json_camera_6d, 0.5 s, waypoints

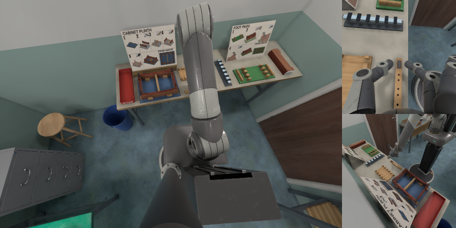R 302 -289 946, 61 20 77, 20 90 -40, 29, tips 0 -27 175, 30 123 159, 0 25 178, -30 122 159. Base. Camera 904, 0 -37 -93
{"arm": {"position": [0.302, -0.289, 0.946], "rotation": [0.766, -0.397, -0.506, 0.203, 0.896, -0.395], "gripper": 0.029, "thumb": [0.000, -0.027, 0.175], "index": [0.030, 0.123, 0.159], "middle": [0.000, 0.025, 0.178], "ring": [-0.030, 0.122, 0.159]}, "base": [0.000, 0.000, 0.000]}

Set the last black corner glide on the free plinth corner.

{"arm": {"position": [0.315, -0.255, 1.015], "rotation": [0.770, -0.379, -0.513, 0.171, 0.898, -0.406], "gripper": 0.029, "thumb": [0.000, -0.027, 0.175], "index": [0.030, 0.125, 0.157], "middle": [0.000, 0.026, 0.178], "ring": [-0.030, 0.126, 0.156]}, "base": [0.000, 0.000, 0.000]}
